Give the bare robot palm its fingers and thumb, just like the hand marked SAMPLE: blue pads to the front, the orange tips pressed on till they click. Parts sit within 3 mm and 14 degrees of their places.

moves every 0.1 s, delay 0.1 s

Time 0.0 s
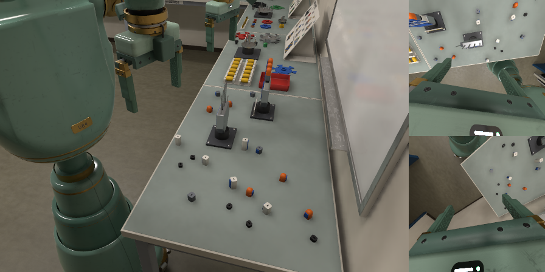C538 R478571373500600500560500580110e419513331 L513583472499600500440499420110e481550533

hold
R500502500 L500502500
R500509500e500506500 L500509500e501510499
R500518500e501514499 L500517500e501520499
R500524500e502520498 L500524500e501526499
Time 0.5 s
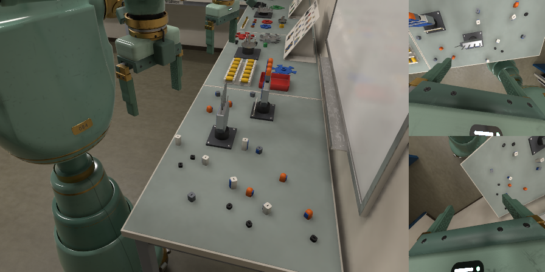C538 R478575373500600501560500580110e420516331 L513587472499600500440499420110e481554533

R500527499e503522497 L500527499e500527499
R499524499e502521497 L499524499e501525499
R499522500e502520497 L500521500500500500500e501524499
R499521500e503520497 L499521501e501524499
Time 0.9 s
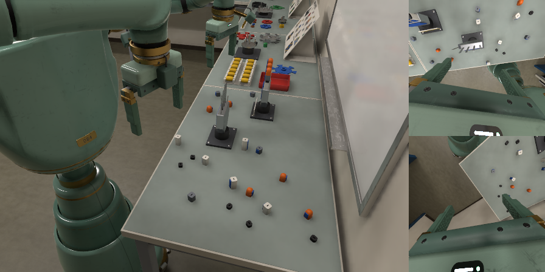C538 R478586373500600500560500580110e421525329 L513597472499600500440499420110e482565532

R500521500e503519497 L499521500e500524499
R500516500e502516498 L500518500e500520499
R499511501e501513498 L499511500e502517500
R498504501
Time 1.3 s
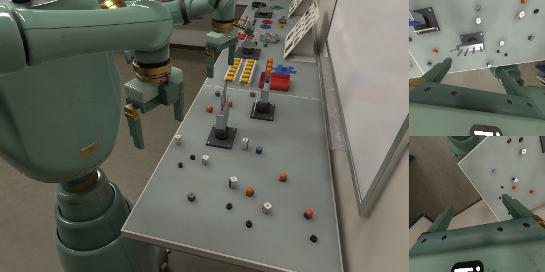C538 R478594373500600500560500580110e422532328 L513605472499600500440499420110e482574532

L499500500
hold
hold
hold
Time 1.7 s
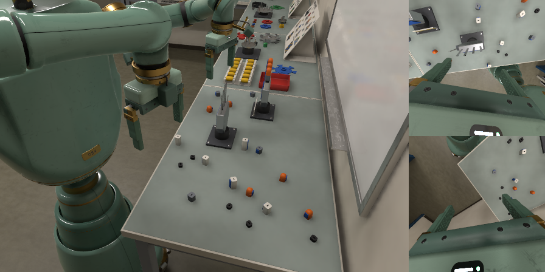C538 R478593373500600500560500580110e421532328 L513605472499600500440499420110e482575532

hold
B500500505
B501501514
L500500501 B502502523
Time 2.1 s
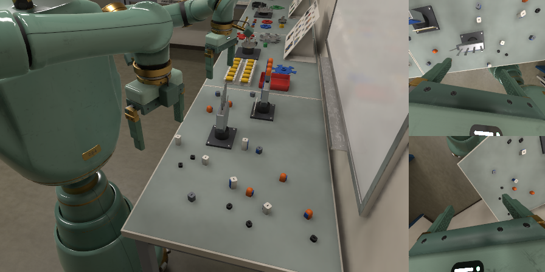C538 R479593374500600501558500581110e424532329 L512605474499600500442499419110e480575534

B502503532
B503504541
B503504549
B503504557
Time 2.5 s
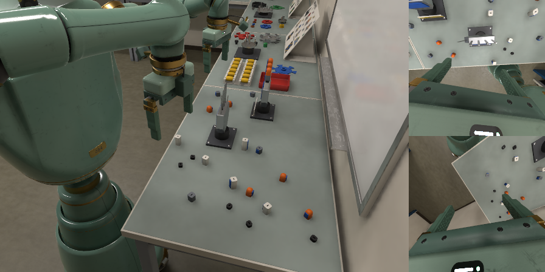C538 R486594386500600501549500587110e437532334 L508605489499600500451499413110e469575544

B504505564
B505506569
B505507574
B505507578
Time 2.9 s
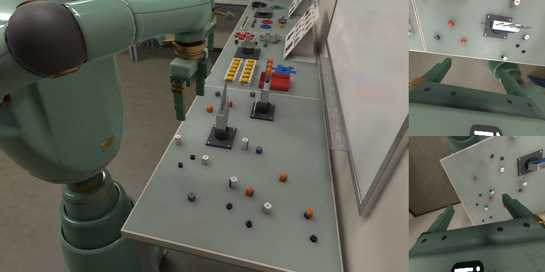C538 R496594407500600500530500595110e458532346 L497605512499600500470499405110e447575559

B505507581
B505507582
B505507583
B505507583
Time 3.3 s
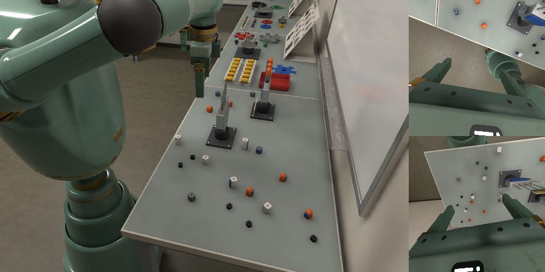C538 R501594434500600500506500600110e479532366 L477605537499600499494499400110e417575570

B505507582
B505507578
B505506575
B504506570
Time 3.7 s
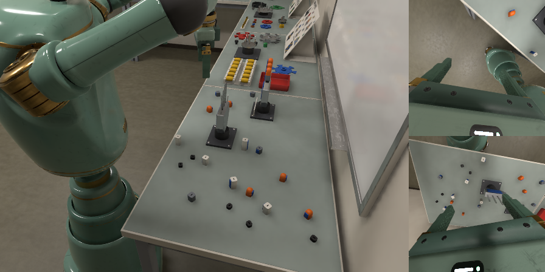C538 R500594461499600500483500598110e494532390 L452605555499600499518499402110e387575573

B504506565
B504505558
B503504550
B503503542
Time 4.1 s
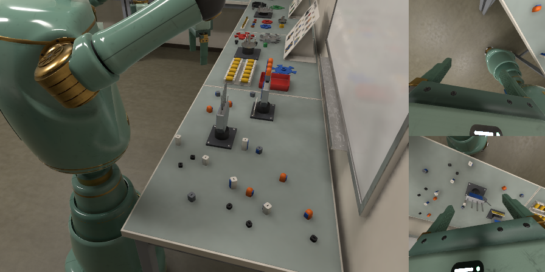C538 R495594481500600500466500594110e502532409 L431605565500600499534499406110e364575571

B502503535
B502502526
B501501516
hold
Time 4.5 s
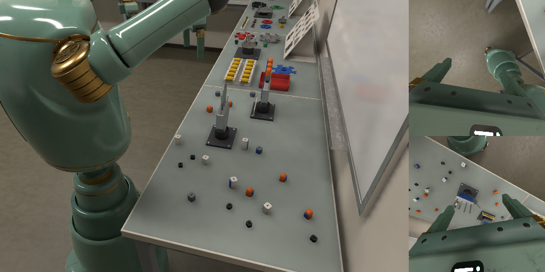C538 R491594490500600500458500591110e504532419 L421605568500600499542499409110e353575569

hold
hold
hold
hold
